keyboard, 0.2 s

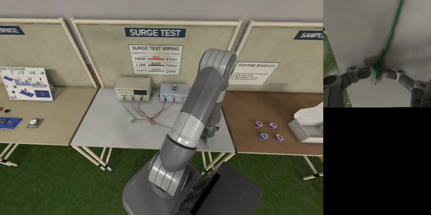R 335 885 446, 14 99 1, 11 -2 99, 27, tips 0 -26 157, 30 125 157, 0 24 160, -30 124 157. Base. Head -45 50. Camera 895, 0 77 64, 100 0 0

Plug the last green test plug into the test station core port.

> f6 s1
